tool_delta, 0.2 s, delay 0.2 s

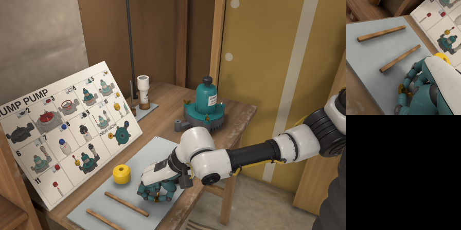R -45 603 524, 0 100 0, -99 0 13, 3, tips 17 34 106, 19 58 108, 6 45 63, -10 42 57, -22 41 51. Base. Camera 1410, 0 52 85, 100 0 0

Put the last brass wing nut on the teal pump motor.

R463508445487493489497t501503499i501495498m500500500r500500500l501499501 B500500500
